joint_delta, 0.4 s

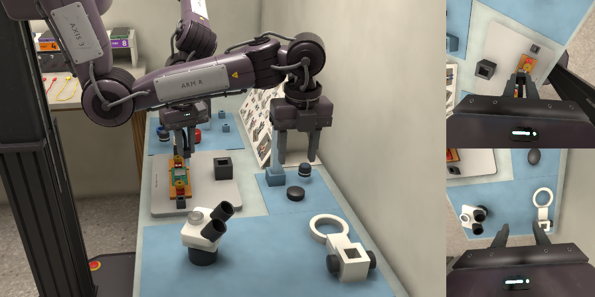R joints 11 4 2 94 16 -105 72, 501 -281 237, 0 0 -100, 100 0 0, 50. L joints 58 2 -105 88 -73 -32 -75, 283 -60 146, 1 1 -100, -94 -33 -1, 19. Torso joints 887. Base. Camera 269 -968 655, 10 86 -49, 99 -12 -1

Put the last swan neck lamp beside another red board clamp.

L497404466414525528360489 B500500500
